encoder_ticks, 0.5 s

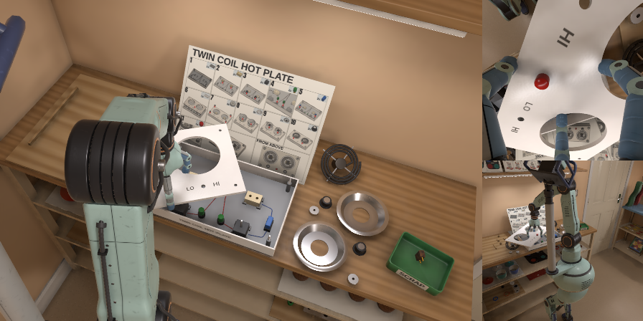R joints -20 1 126 -3 45 -12, 324 123 142, 1 2 -100, 83 56 2, 106, tips 0 -68 147, 51 27 147, -50 27 147. Torso joints 275. Base. Camera -177 -218 1030, 57 17 -80, 35 -94 5
1819,2056,3477,2017,2564,1909,106,0,-68,147,51,27,147,-50,27,147,275,0,0,2048

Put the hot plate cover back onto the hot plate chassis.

2012,2092,3492,2049,2506,2032,90,0,-29,145,16,0,138,-16,0,138,275,0,0,2048
